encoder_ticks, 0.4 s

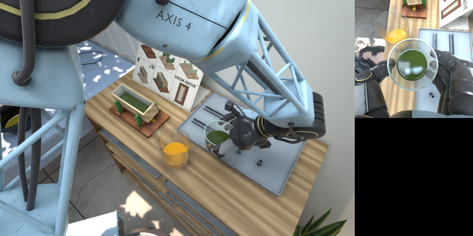R joints 55 25 -28 114 45 70 -56, 312 -476 200, 46 33 -82, 60 -80 2, 87, tips 0 -59 176, 30 47 178, 0 52 178, -30 44 178. Torso joints 516. Base. Camera -10 -266 756, 62 -13 -78, -25 -97 -4
2670,2338,1728,3349,2565,2839,1413,87,0,-59,176,30,47,178,0,52,178,-30,44,178,516,0,0,2048

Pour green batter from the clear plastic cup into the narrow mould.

2748,2377,1710,3325,2541,2872,1336,72,0,-50,176,30,40,177,0,48,178,-30,37,178,516,0,0,2048
